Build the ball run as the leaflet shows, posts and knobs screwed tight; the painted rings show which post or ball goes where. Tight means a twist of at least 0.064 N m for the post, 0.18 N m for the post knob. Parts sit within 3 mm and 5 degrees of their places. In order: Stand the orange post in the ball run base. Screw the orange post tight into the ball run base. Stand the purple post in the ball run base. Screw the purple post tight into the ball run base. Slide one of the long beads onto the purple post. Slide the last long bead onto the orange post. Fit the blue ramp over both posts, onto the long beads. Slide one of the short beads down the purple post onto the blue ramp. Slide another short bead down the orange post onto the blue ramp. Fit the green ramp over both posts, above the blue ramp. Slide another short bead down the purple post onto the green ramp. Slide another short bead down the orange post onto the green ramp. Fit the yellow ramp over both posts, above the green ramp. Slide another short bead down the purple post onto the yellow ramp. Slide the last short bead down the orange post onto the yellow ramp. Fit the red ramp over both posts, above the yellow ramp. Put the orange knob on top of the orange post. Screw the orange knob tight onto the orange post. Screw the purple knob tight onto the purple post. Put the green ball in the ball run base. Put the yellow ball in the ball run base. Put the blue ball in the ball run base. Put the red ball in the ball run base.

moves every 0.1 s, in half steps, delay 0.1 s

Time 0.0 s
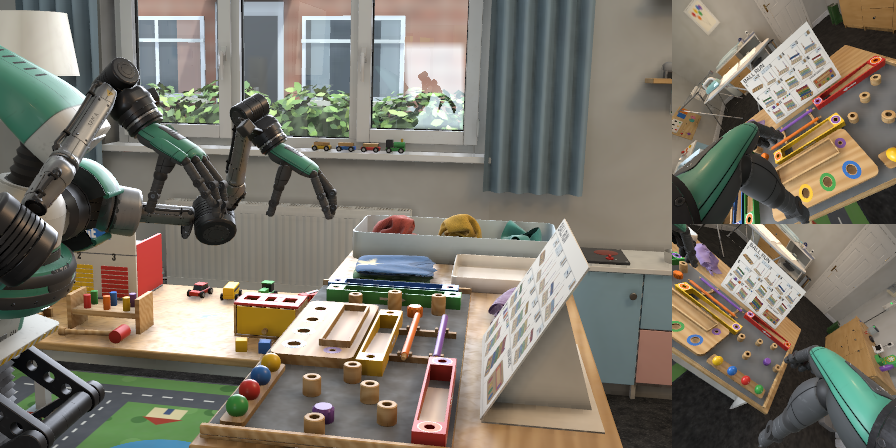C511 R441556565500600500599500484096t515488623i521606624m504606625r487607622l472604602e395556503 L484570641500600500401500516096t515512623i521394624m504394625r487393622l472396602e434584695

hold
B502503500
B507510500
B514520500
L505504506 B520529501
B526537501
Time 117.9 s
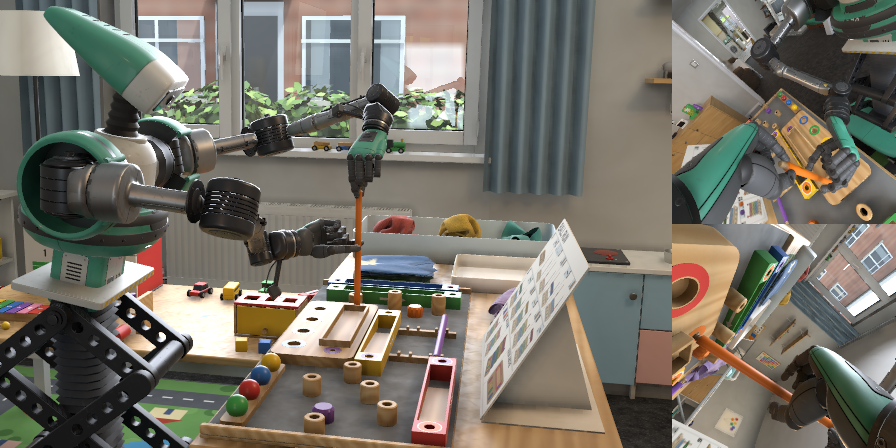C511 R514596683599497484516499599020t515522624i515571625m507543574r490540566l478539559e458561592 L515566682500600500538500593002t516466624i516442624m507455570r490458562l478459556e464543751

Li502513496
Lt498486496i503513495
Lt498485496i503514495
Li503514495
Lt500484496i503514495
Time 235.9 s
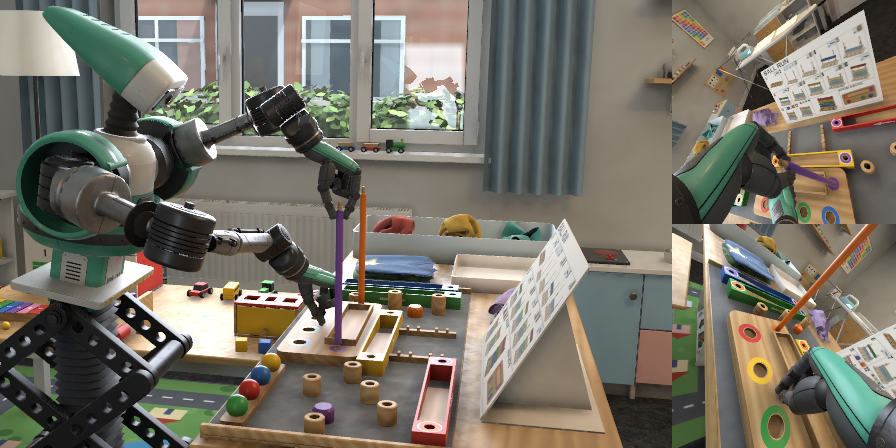C511 R495628653512599508580486559000t508543623i517548624m507543574r490540566l479539560e442566558 L503566616500600500404500472002t515466624i516443625m507455563r490457556l478459551e468524696

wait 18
R503512502 L503504502
R502514501
hold
hold
hold
hold
hold
hold
hold
Lt500487496
hold
hold
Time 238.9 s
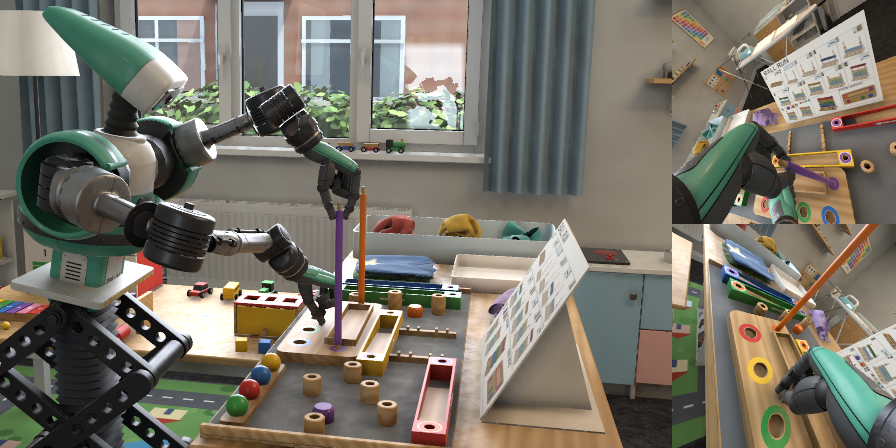C511 R495629653512599508580486559000t508544623i517548625m507543574r490540566l479539560e442566558 L503566616500600500404500472002t515466624i516443625m507455563r490457556l478459551e468525696

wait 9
L505506504
hold
L505506504
L504506501500510500500
L504508501500536500500
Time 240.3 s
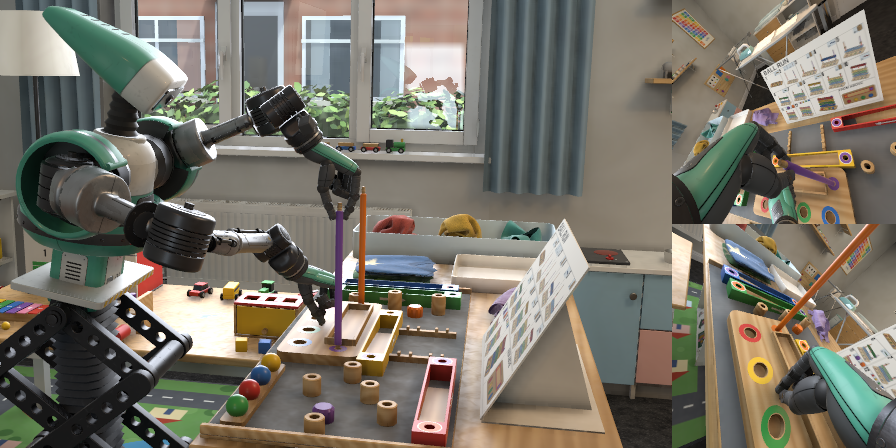C511 R495629653512599508580486559000t508544623i517548625m507543574r490540566l479539560e442566558 L503566616500600500404500472002t515466624i516443625m507455563r490457556l478459551e469525697

L506508502499556502500t501486495i502514495
L506506505499566502500t502484495i503515494
L505504504499568502500t503484494i503516494
L503506500499568502500
L503506500499566502500
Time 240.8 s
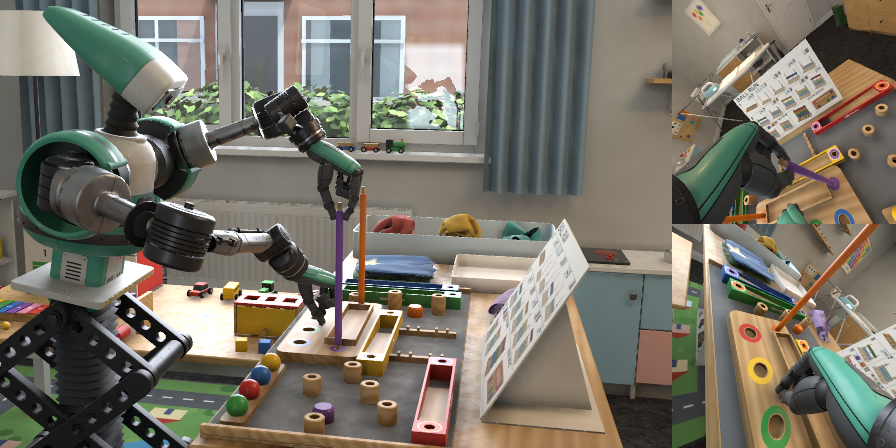C511 R495629653512599508580486559000t508544623i517548625m507543574r490540566l479539560e442566558 L504566617500600500403500525001t514465624i517443625m507455563r490457556l478459551e472529711

L503506500500566500500
L503506500500568500500
L503506500499568502500
L502506501500566503500
L502506501500566503500
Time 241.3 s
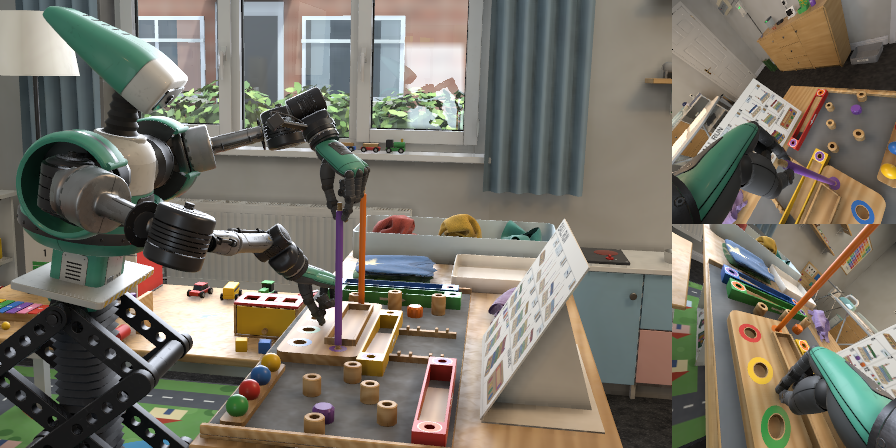C511 R495629653512599508580486559000t508544623i517548625m507543574r490540566l479539560e442566558 L504567616501600500435500576001t514465623i516443625m507455563r490457556l478459551e474538719

L500506500499568502500
L502506501499568502500
L502506501500566503500
L502506501500566503500
L500506500502568501500
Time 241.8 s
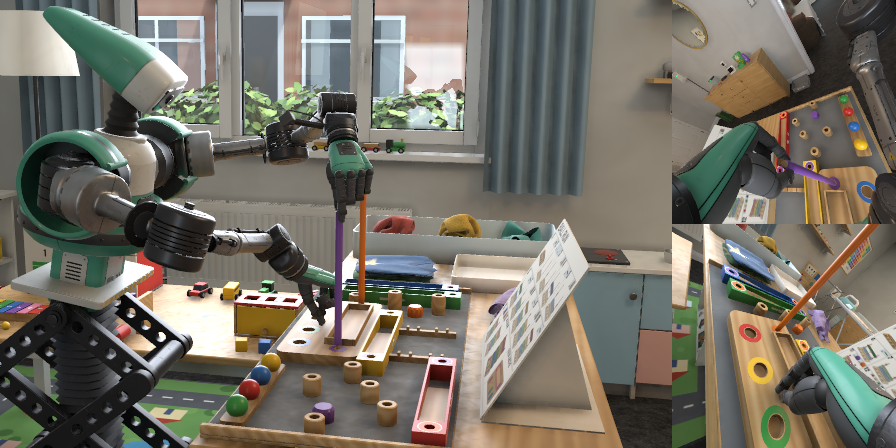C511 R495629653512599508580486559000t508544623i517548625m507543574r490540566l479539560e442566558 L504567616501600500490500599001t514465623i516443625m507455563r490457556l478459551e476546715

L500506503502568501500
L500506503502568501500t504485495
L500506503500568503500
Rt507499501 L500506503502556501500
L502506504502532501500
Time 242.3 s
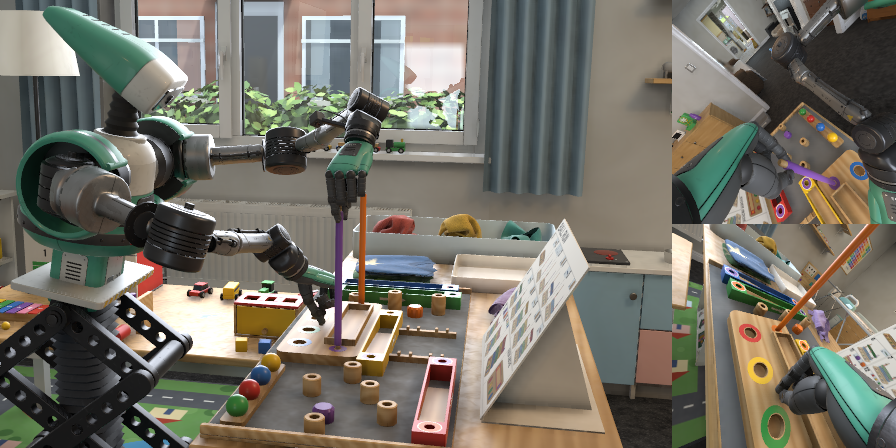C511 R495629653512599508580486559000t508544623i517548625m507543574r490540566l479539560e442566558 L504567615501600500544500590001t514465623i516443625m507455563r490457556l478459551e475547703

Ri500501500
Rt507500501
R504512501t507498502i499502501
Ri499503501
hold
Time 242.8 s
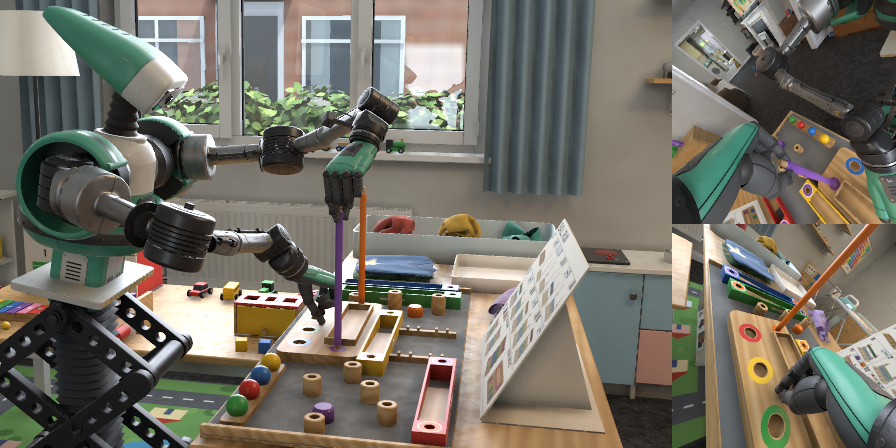C511 R495629653512599508580486559000t508544623i517548625m507543574r490540566l479539560e442566558 L504567615501600499556500583001t514465624i517443625m507455563r490457556l478459551e474546698

Rt508512496i502488495m500500498r500500497l500500498
Rt508507498i502492497m500500497l500500497 Lt505484495
Rt507503499i500497499m500500497r500500497
Rt509511497i502490496m500500497r500500497l500500497
Rm500500497r500500497 L501506506
Rt507497502i499504501r500501498l500501498
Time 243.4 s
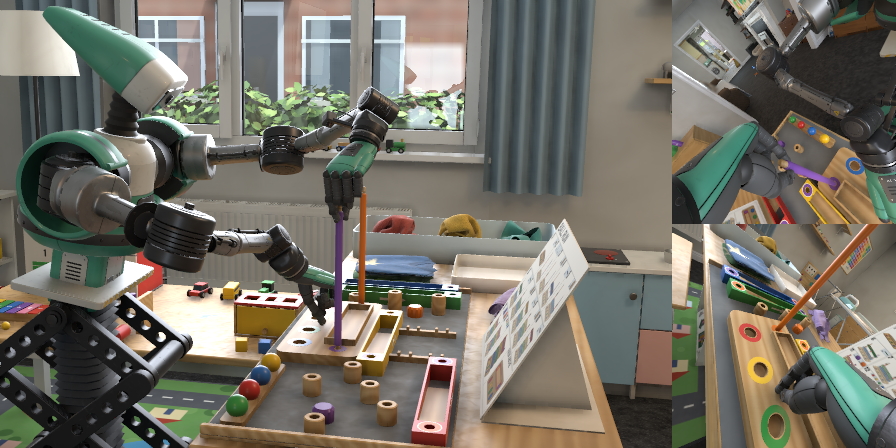C511 R495629653512599508580486559000t508546623i519545624m507543570r490540562l479539556e442566558 L504567615501600499556500583001t514465624i517443625m507455563r490457556l478459551e474546698

Rm500500501r500500501l500500501
Rm500500503r500500503l500500503
Rm500500504r500500504l500499504
Rm500500504r500500503
hold
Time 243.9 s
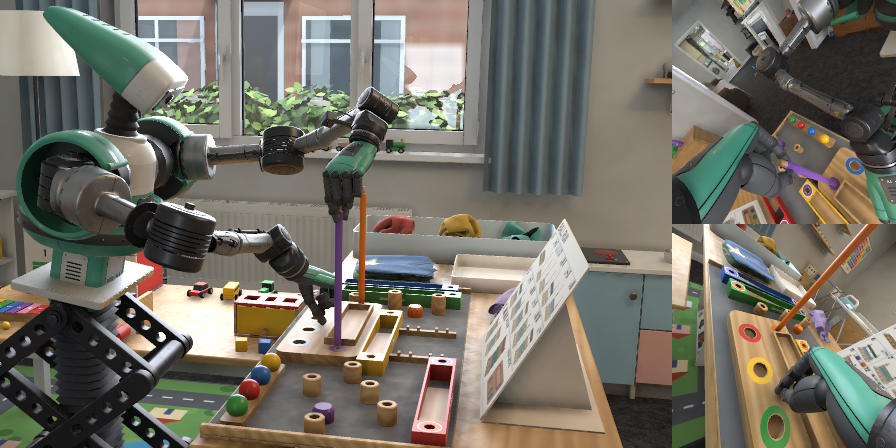C511 R495629653512599508580486559000t508546623i518546624m507543571r490540564l479539558e442566558 L504567615501600499556500583001t514465624i517443625m507455563r490457556l478459551e474546698

Rr500500501
Rl500500501
hold
Lt506484495
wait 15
Lt507484495i502516494
hold
hold
hold
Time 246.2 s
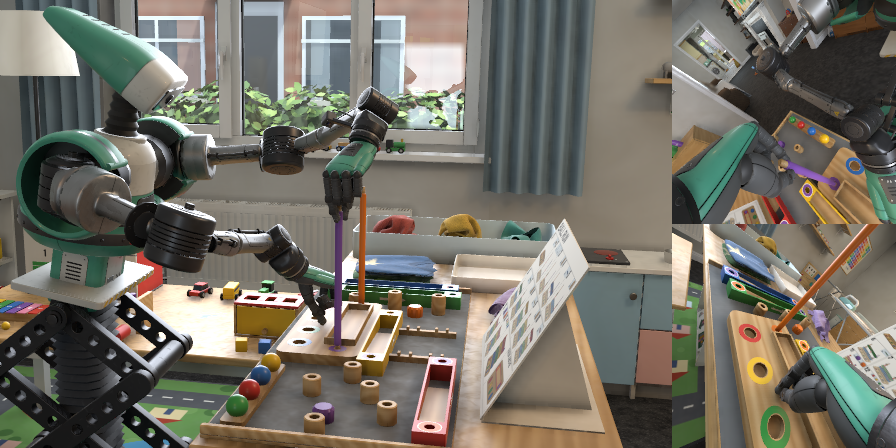C511 R495629653512599508580486559000t508546623i518547624m507543574r490541566l478539560e442566558 L504567615501600499556500583001t515465624i516443625m507455563r490457556l478459551e474546698

hold
hold
hold
hold
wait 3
L503502502500500500500
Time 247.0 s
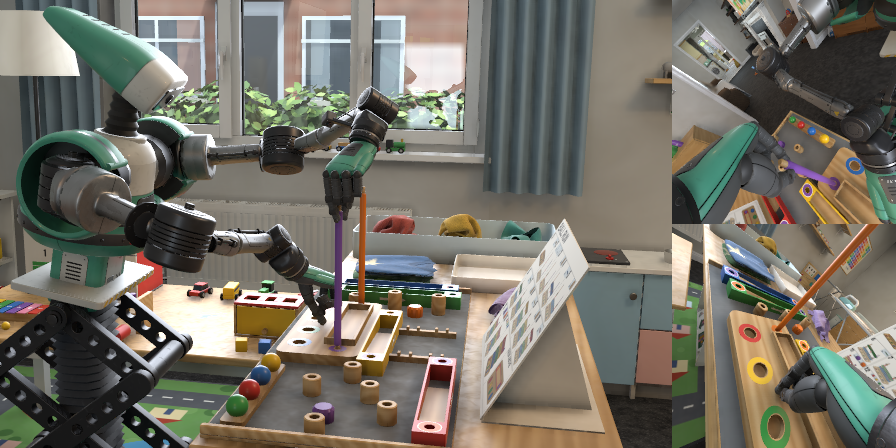C511 R495629653512599508580486559000t508546623i518547624m507543574r490541566l478539560e442566558 L504567615501600499556500583001t516465624i516443625m507455563r490457556l478459551e474546698

hold
hold
L502504504t504484494
L503502502500500500500
hold
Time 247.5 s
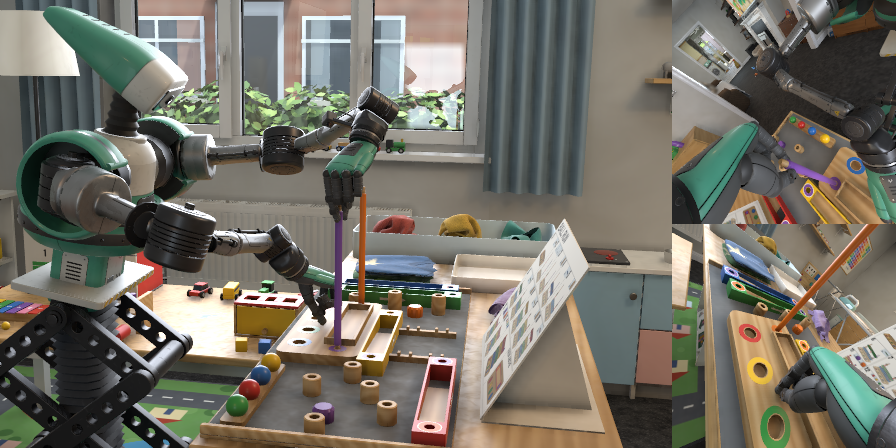C511 R495629653512599508580486559000t508546623i518547624m507543574r490541566l478539560e442566558 L504566615501600499557500582001t517465624i516443625m507455563r490457556l478459551e474546698

hold
Lt503484495
L503502502500500500500
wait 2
Lt502484494
Lt501486495i502514494
Lt501494498i501507498
Lt501500500i500499500
Lt501501500
Lt501501500i500498500
Lt501502500i500498500
Lt500503500i499496500
R503512500 Lt499506500i499493500m500501505r500502503l500500503
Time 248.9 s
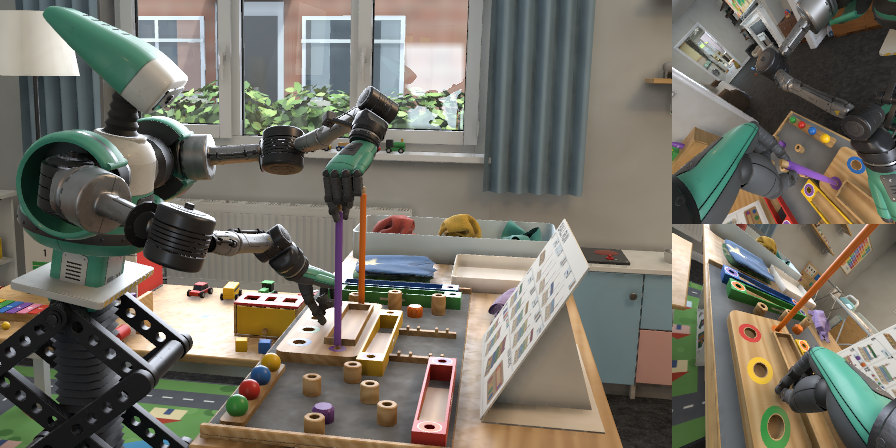C511 R495629653512599508580486559000t508546623i518547624m507543574r490541566l478539560e442566558 L504566615502600499557500582007t518469625i516439626m507455563r490457556l478459551e474546698

Lt498504500m500501504r500501503l500501503
Lm500501508r500502506l501502506
Lr500501504l500501503
Lt499500500m500499504l500500503
Lm500500502r500500502l500500502
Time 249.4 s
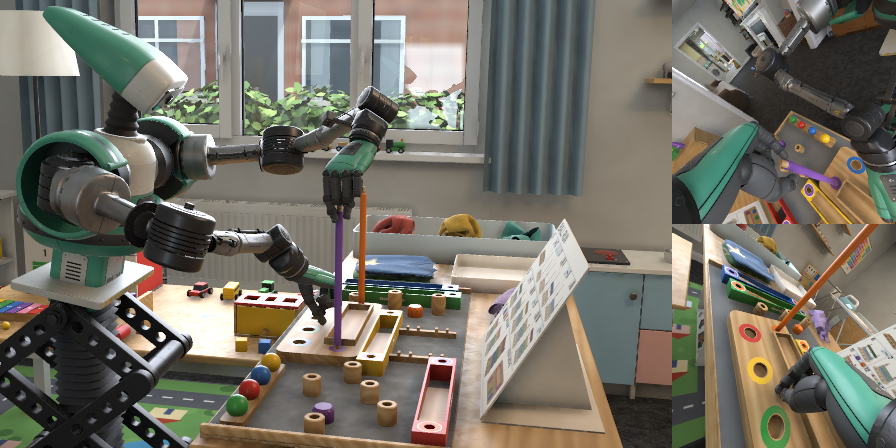C511 R495629653512599508580486559000t508546623i518547624m507543574r490541566l478539560e442566558 L504566615502600499557500582013t516473625i515433626m507457571r490459562l478460556e474546698

L503506502503490502500m499500502r500500502
L501508506503480502500m499500502r500500502
L502508507502462504500r500500502l501500501
L504506505500442503500m500500501
L505504504500428500500
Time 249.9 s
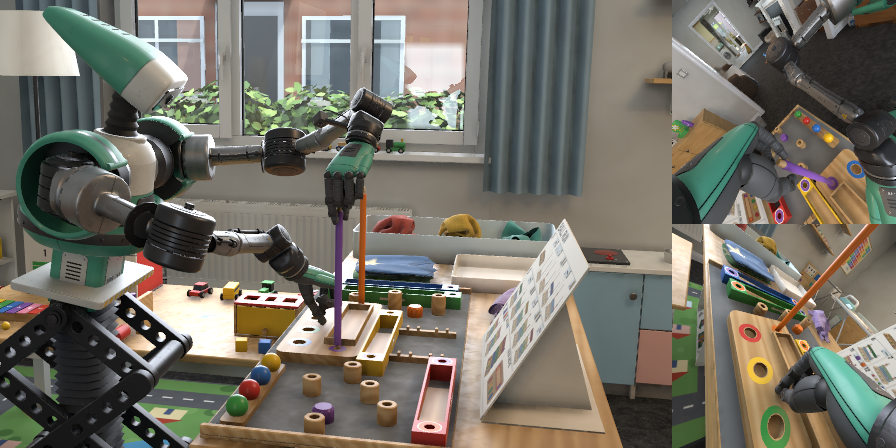C511 R495629653512599508580486559000t508546623i518547624m507543574r490541566l478539560e442566558 L504567616500600501539499592013t515473625i515433626m506457573r490459565l479460559e475548702

L503502502500422500500r500501501l500501501e501486556
L504502501499420502500
L504502501499418502500
L504504501499422502500
L506502502500426500500
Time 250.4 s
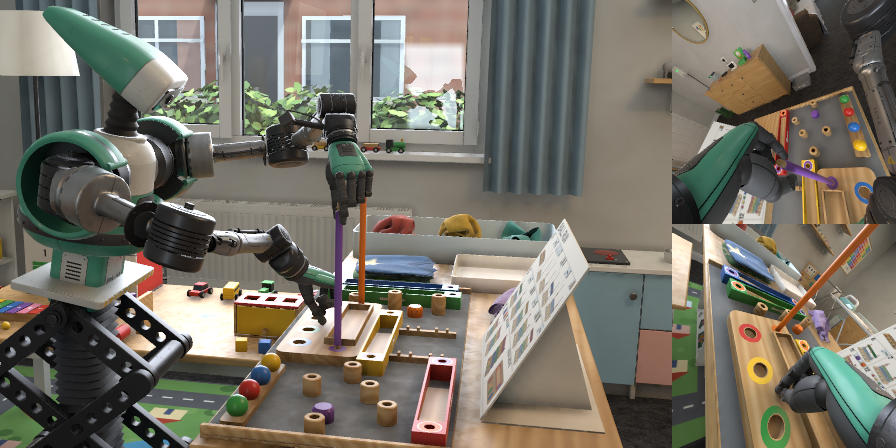C511 R495629653512599508580486559000t508546623i518547624m507543574r490541566l478539560e442566558 L504567616499600501468499595013t515473625i515433626m506457574r490460566l479461560e475546717

L506502502500440500500
L503502502500460500500e497470488
L503502502500478500500
hold
hold
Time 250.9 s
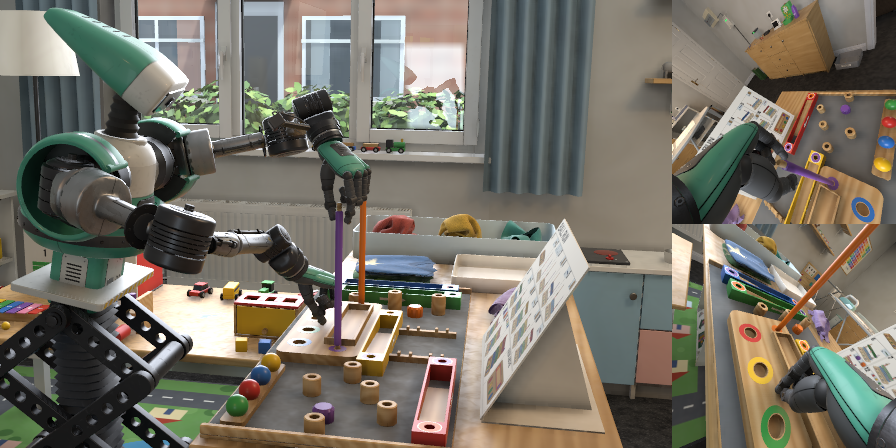C511 R495629653512599508580486559000t508546623i518547624m507543574r490541566l478539560e442566558 L504567616499600500434500575013t515473625i515433626m506457574r490460566l479461560e475539718

hold
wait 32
Lt500498500i500503500
Lt500494500i501506500
hold
Lt500495500i501506500
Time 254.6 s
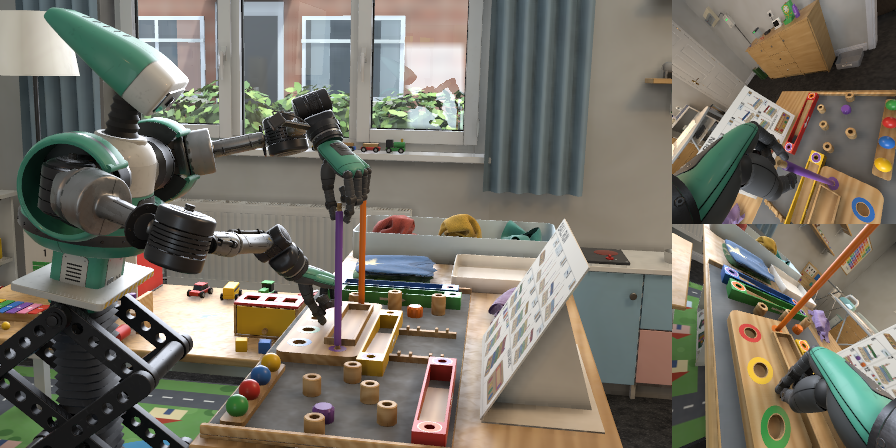C511 R495629653512599508580486559000t508546623i518547624m507543574r490541566l478539560e442566558 L504567616499600500434499575007t515469625i516437626m506457574r490460566l479461560e475539718

Lt500495500i500506500
Lt500500499i500506500
Lt500498499i500503499
Lt500493498i501506498m500500499r500500499l500499499
Lt501488497i502510496m500500497r500500497l501500497
Lt501486496i502511496l501500497
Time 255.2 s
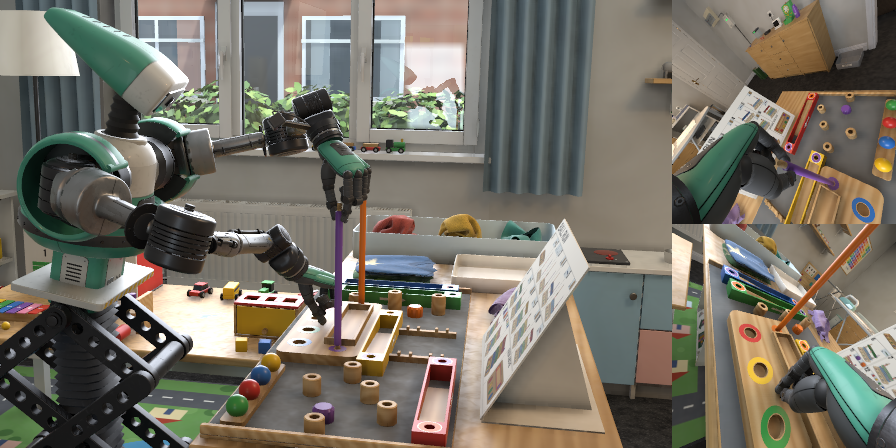C511 R495629653512599508580486559000t508546623i518547624m507543574r490541566l478539560e442566558 L504567616499600500434499575003t515467624i516442626m506457574r490460566l479461560e475539718

Li502511496m500500497r500500497l501500497
Li502512496m500500497r500500497l500500497
Lm500500497r500500497
Lm500500497r500500497l500500498
L504504501m500500497r500500497l500499498
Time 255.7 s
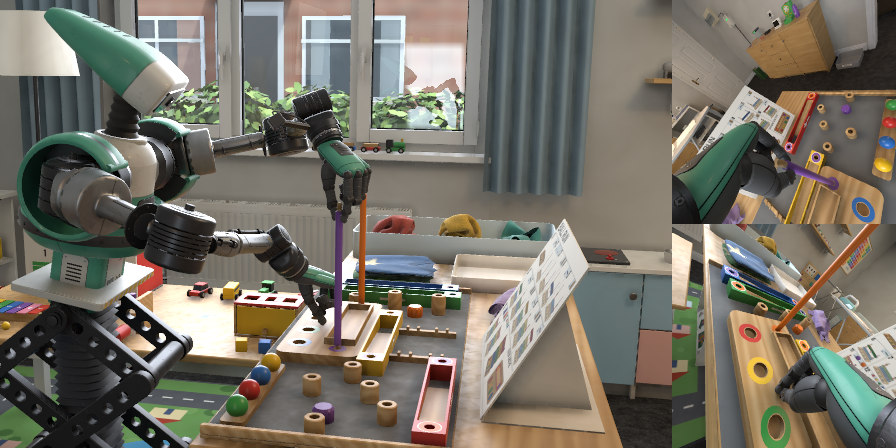C511 R495629653512599508580486559000t508546623i518547624m507543574r490541566l478539560e442566558 L504567616499600500434499575002t515466624i517443626m506457569r490460561l479461555e475539718

hold
Lm500500497r500499498l500499498
hold
hold
Lm500499498r499499499l500499499
hold
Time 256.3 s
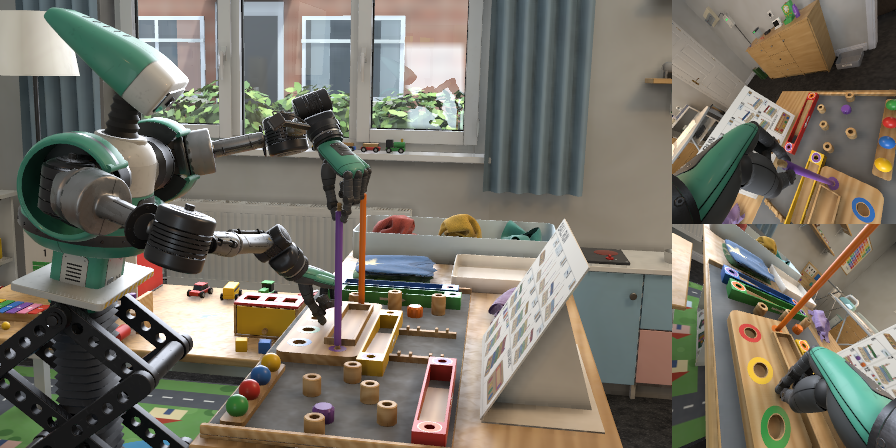C511 R495629653512599508580486559000t508546623i518547624m507543574r490541566l478539560e442566558 L504567616499600500434499575002t515466624i517443626m506456563r490459557l478459551e475539718

hold
Lr500498499
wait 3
L503504500t501492497i501508497m500500501r500500501l500500501
Lt500503500i500497500m500500502r500501502
L504504501t500505500i500495500m500500503r500501502l500501502
Lt501504500r500501502l501501502
Lt502502500i499497500m500500502r500500502
Lm500500502r500500502l501500502
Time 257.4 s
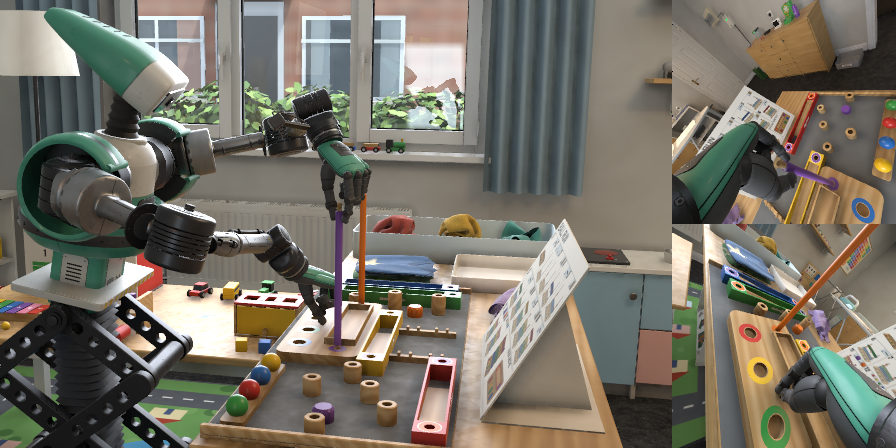C511 R495629653512599508580486559000t508546623i518547624m507543574r490541566l478539560e442566558 L504567616499600500434499575009t516471624i516438626m506455567r490458560l479460554e475539718

Lt502499500i499501500
Lt501495499i500505499m500500502r500500501
Lt500489498i501512498r500500501l500500501
Lt500485497i502515497
Lt497486497i502514497
Li502513496
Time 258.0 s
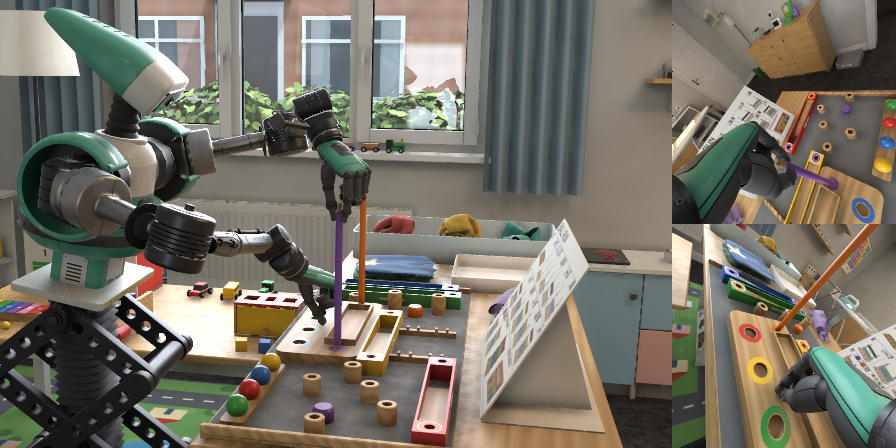C511 R495629653512599508580486559000t508546623i518548624m507543574r490541566l478539560e442566558 L504567616500600500434499575002t517467624i516443626m506455569r490458561l479460555e475539718

Lt497486496i503513495r500500501
Lt498485496m500500501
Li503514495
Lt499484496i503514495
Lt500483496l500500501
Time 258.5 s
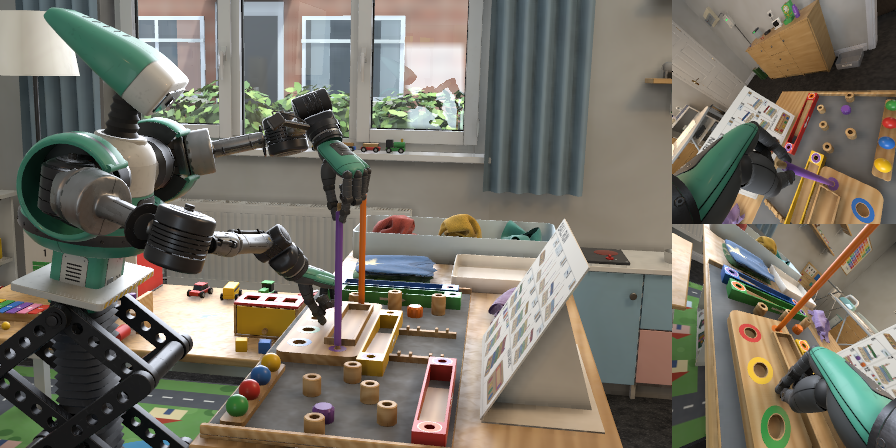C511 R495629653512599508580486559000t508546623i518548624m507543574r490541566l478539560e442566558 L504567616499600500434499575002t514466625i518443626m506455569r490458562l479460556e475539718

Lt500483496i501515495
hold
Lt496497499i503503499
Lt494499499i505500499
Lt494500500i505499500
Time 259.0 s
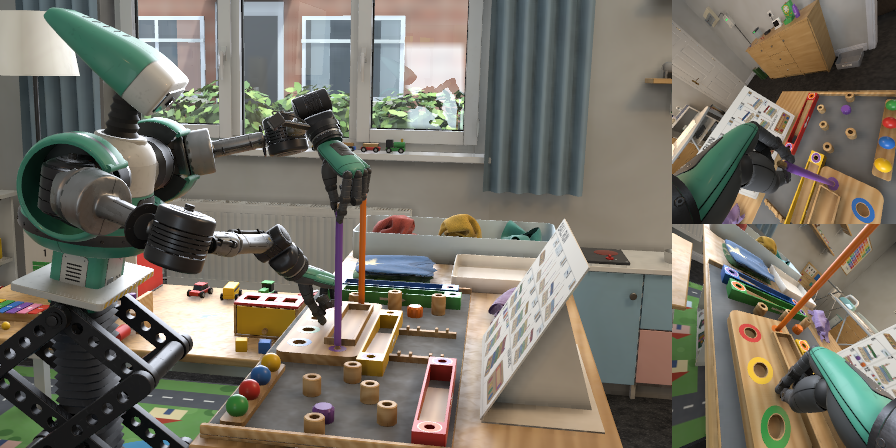C511 R495629653512599508580486559000t508546623i518548624m507543574r490541566l478539560e442566558 L504567616499600500434499575000t507464625i525446626m506455569r490458562l478460556e475539718

Lt498503500i501497500
Lt505506500i495494500
Lt512507500i490494500
Lt513505500i489495500
Lt509500500i494501500
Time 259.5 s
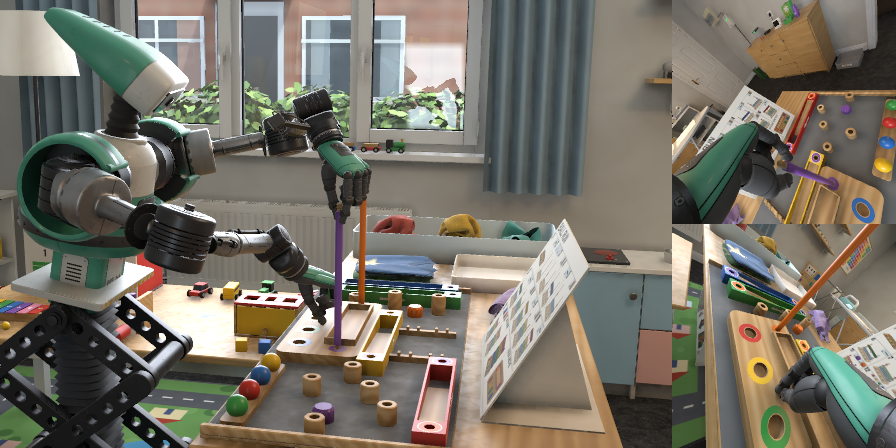C511 R495629653512599508580486559000t508546623i518548624m507543574r490541566l478539560e442566558 L504567616499600500434499575007t511469625i520439626m506455569r490458562l478460556e475539718

Lt503492498i498508498
Lt501486497i501514497
Lt500485496i502514496
Lt497486496i502514496
hold
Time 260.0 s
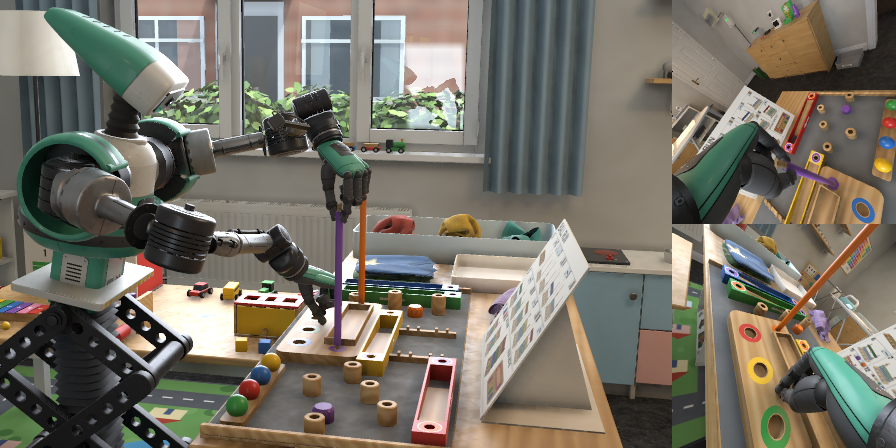C511 R495629653512599508580486559000t508546623i518548624m507543574r490541566l478539560e442566558 L504567616499600500434499575003t517467624i516443626m506455569r490458562l478460556e475539718

Lt498485496i503514495
Li504514495
Lt499484496
Lt500483496
Li501514495
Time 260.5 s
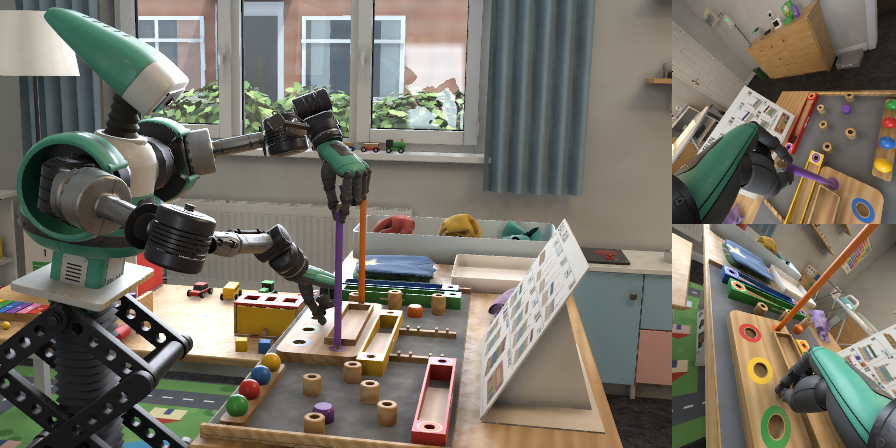C511 R495629653512599508580486559000t508546623i518548624m507543574r490541566l478539560e442566558 L504567616499600500434499575001t511466625i520444626m506455569r490458562l478460556e475539718

hold
Lt503484496i499515495
Lt495498500i503501500
Lt494500500i505499500
L504506501t496502500i504497500
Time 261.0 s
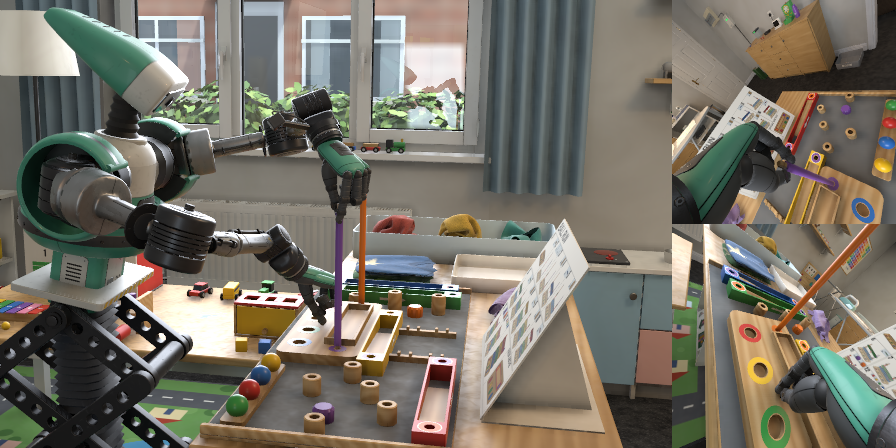C511 R495629653512599508580486559000t508546623i518548625m507543574r490541566l478539560e442566558 L504567616499600500434499575000t506463625i525446626m506455569r490458562l478460556e475539718

Lt502505500i498495500
L503504502t509507500i492493500
Lt512506500i488495500
Lt510502499i491498499
Lt505496499i496505499
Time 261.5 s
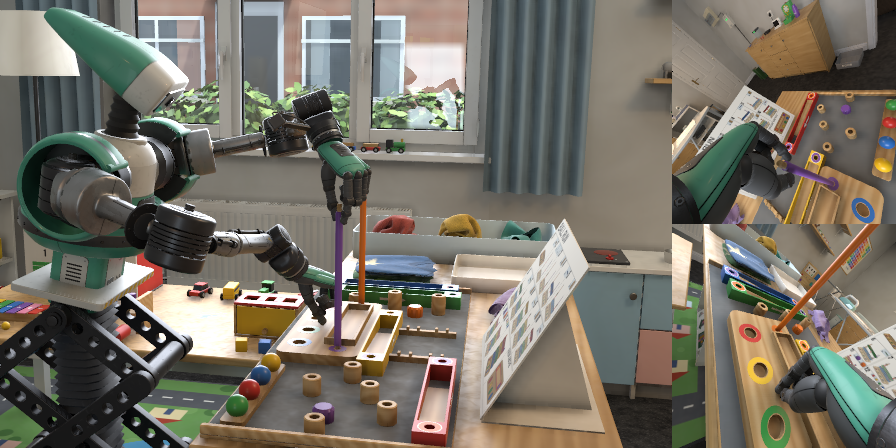C511 R495629653512599508580486559000t508546623i518548625m507543574r490541566l478539560e442566558 L504567616499600500434499575008t515470625i516439626m506455569r490458562l478460556e475540718

Lt502488497i501512497
Lt501485497i502515497
Lt498486496i503514496
hold
Lt498486496i503514495
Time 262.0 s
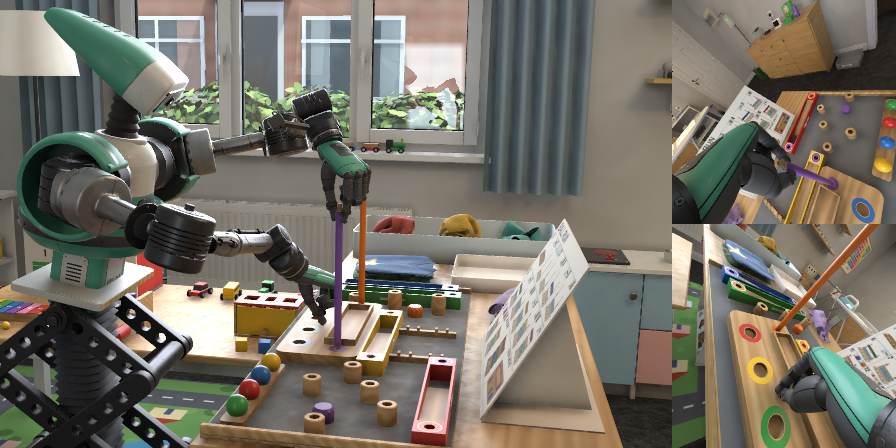C511 R495629653512599508580486559000t508546623i518548625m507543574r490541566l478539560e442566558 L504567616500600500434499575003t516467624i517443626m506455569r490458562l478460556e475539718

Lt499485496
Li502514495
Lt500484496i502514495
Lt501484496
Lt502484497i501515495
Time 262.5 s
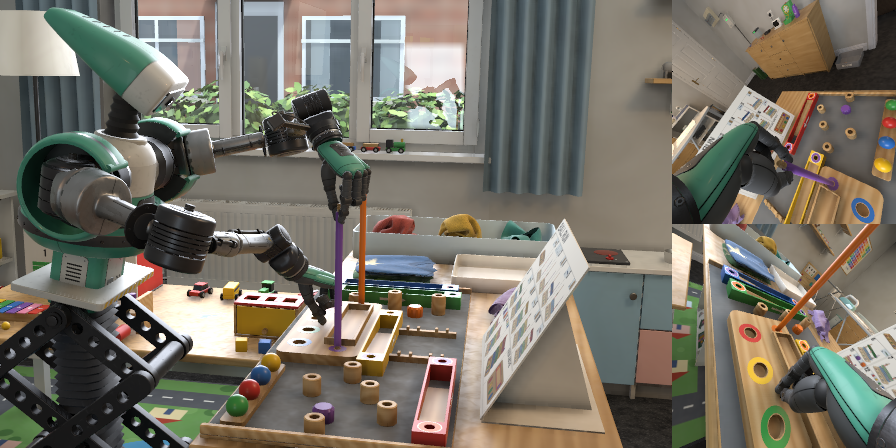C511 R495629653512599508580486559000t508546623i518548625m507543574r490541566l478539560e442566558 L504567616499600500434499575000t510465625i521444626m506455569r490458562l478460556e475539718

Lt503484497
Lt497497500i503502500
Lt495501500i503498500
Li503497500
Lt500504500i500495500
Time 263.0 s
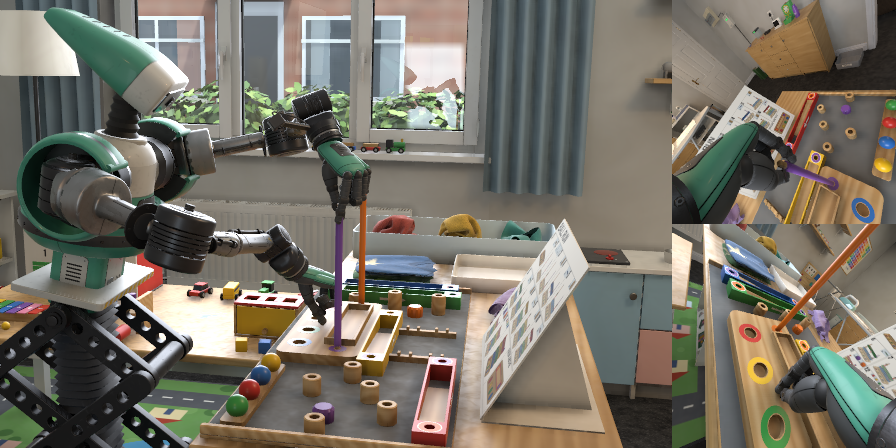C511 R495629653512599508580486559000t508546623i518548625m507543574r490541566l478539560e442566558 L504567616499600500434499575000t504463625i528445626m506455569r490458562l478460556e475540718

Lt506506500i494494500
Lt511507500i489494500
Lt512505500i490496500
Lt507499499i494502499
Lt503491498i499510498
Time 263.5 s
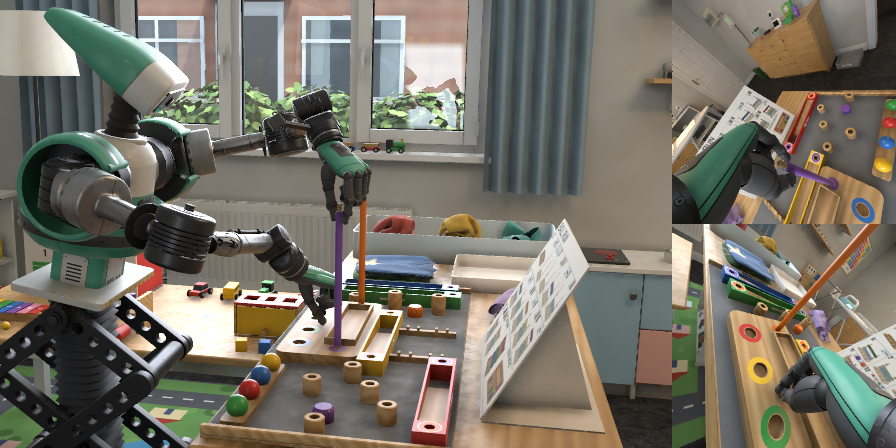C511 R495629653512599508580486559000t508546623i518548625m507543574r490541566l478539560e442566558 L504567616499600500434499575009t516470625i517438626m506455569r490458562l478460556e475540718

Lt501485496i502515496
Lt497486496i502514496
hold
Lt498486496
Li503513495
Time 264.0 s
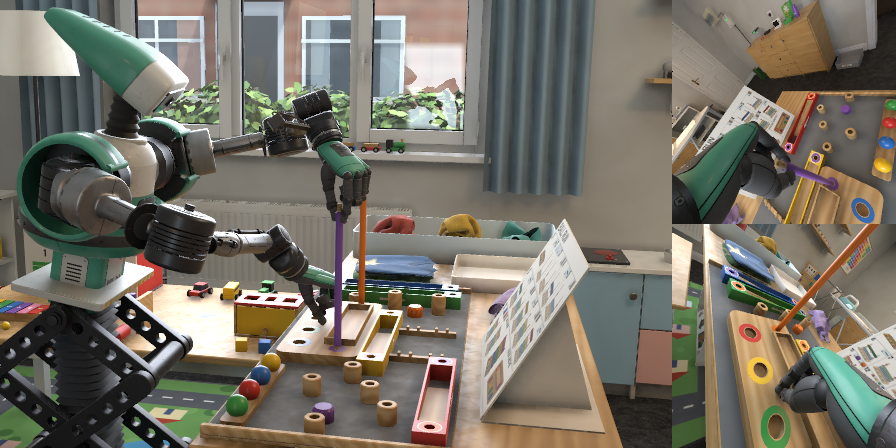C511 R495629653512599508580486559000t508546623i518548625m507543574r490541566l478539560e442566558 L504567616499600500434499575002t514467624i516443626m506455569r490458562l478460556e475540718

Lt499485496i504514495
Lt499484496
hold
Lt501484497i501514496
Lt502484497i500515496
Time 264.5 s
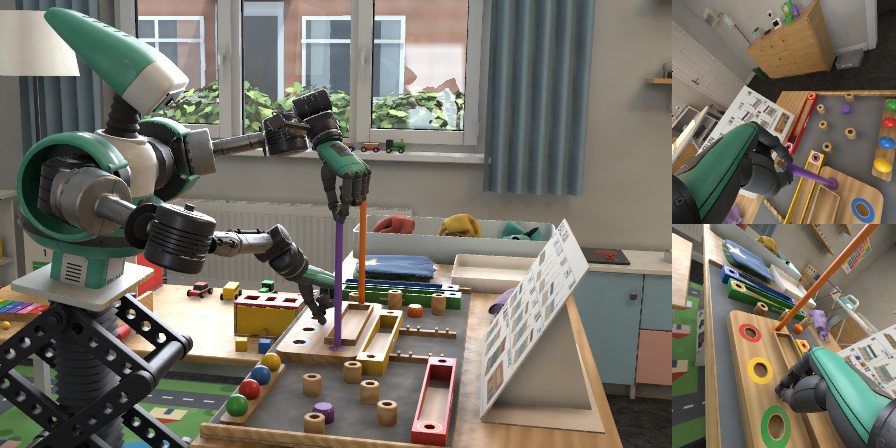C511 R495629653512599508580486559000t508546623i518548625m507543574r490541566l478539560e442566558 L504567616499600500434499575000t511465625i521444626m506455569r490458562l478460556e475539718

Lt496496500i503503500
Lt495499499i504500499
Lt495500499i505499499
Lt498502499i502497499
Lt503506500i496494500
